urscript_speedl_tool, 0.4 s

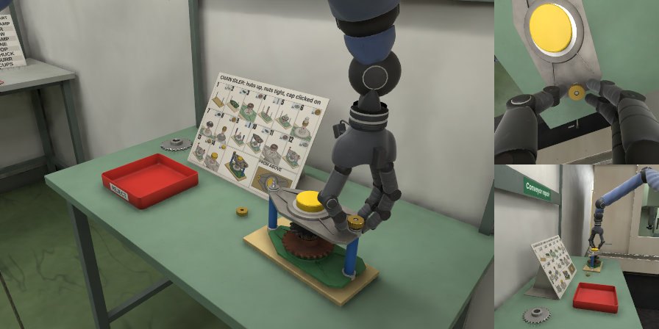R 194 407 620, 0 100 0, 95 0 31, 33, tips 0 -28 177, 15 27 178, -15 27 178. Base. Camera 562, 0 44 90, 100 0 0

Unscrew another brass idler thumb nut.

speedl(in_tool([-0.001, -0.002, -0.001, 0.00, 0.00, -0.04]), a=5)
rq_move(208)
set_thumb([0.000, 0.011, 0.000])
set_index([0.000, -0.008, 0.000])
set_middle([0.000, -0.006, 0.000])
set_base([0.000, 0.000, 0.000])
